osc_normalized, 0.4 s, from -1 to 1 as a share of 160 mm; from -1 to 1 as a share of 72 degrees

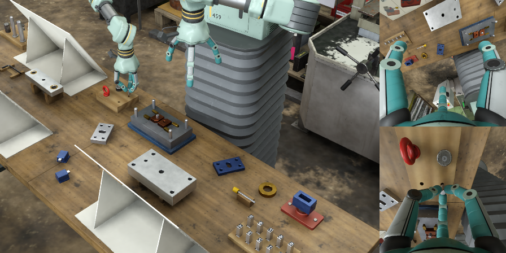R 280 -323 69, 0 0 -100, -80 60 0, 7, tips 0 -11 146, 10 6 146, -10 6 147. L 478 109 430, 0 0 -100, 0 -100 0, 142, tips 0 82 147, 71 -41 147, -71 -41 147. Camera 1532 830 1243, -64 -44 -63, -57 82 1

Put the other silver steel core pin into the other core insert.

[0.001, 0.007, 0.114, 0.000, 0.000, 0.000, 1.00, 0.000, 0.000, 0.000, 0.000, 0.000, 0.000, 0.000, 0.000, 0.000, 0.000, 0.000, 0.000, 0.000, 0.000, 0.000, -1.00, 0.000, 0.000, 0.000, 0.000, 0.000, 0.000, 0.000, 0.000, 0.000]
